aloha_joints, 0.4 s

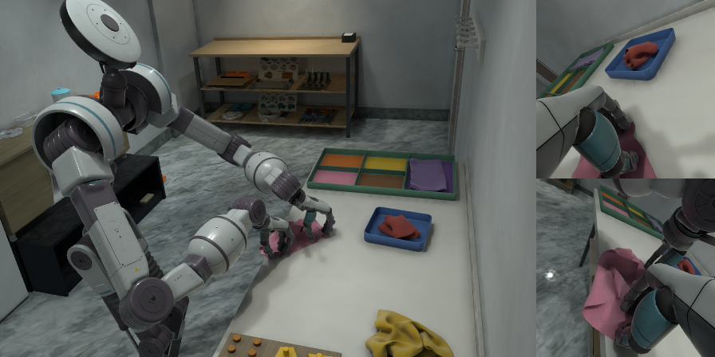R joints 49 32 -65 116 33 -64 19, 513 72 20, 0 0 -100, 61 79 0, 29, tips 21 33 153, 30 82 154, 6 83 154. L joints 49 38 -56 108 11 -97 90, 649 195 21, 0 0 -100, -77 -64 0, 42, tips 22 -28 153, 30 -91 154, 6 -90 154. Torso joints 531. Base. Camera 842 -1306 1024, -21 87 -45, 98 20 -7
[0.850, 0.663, -0.975, 1.887, 0.200, -1.694, 1.578, 0.35, 0.022, -0.028, 0.153, 0.030, -0.091, 0.154, 0.006, -0.090, 0.154, 0.851, 0.553, -1.139, 2.021, 0.568, -1.118, 0.328, 0.25, 0.021, 0.033, 0.153, 0.030, 0.082, 0.154, 0.006, 0.083, 0.154, 0.531, 0.000, 0.000, 0.000]

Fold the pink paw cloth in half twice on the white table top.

[0.850, 0.662, -0.975, 1.882, 0.205, -1.691, 1.575, 0.35, 0.022, -0.028, 0.154, 0.030, -0.089, 0.156, 0.006, -0.088, 0.155, 0.852, 0.551, -1.139, 2.016, 0.570, -1.120, 0.327, 0.36, 0.021, 0.028, 0.154, 0.030, 0.089, 0.155, 0.006, 0.089, 0.155, 0.530, 0.000, 0.000, 0.000]
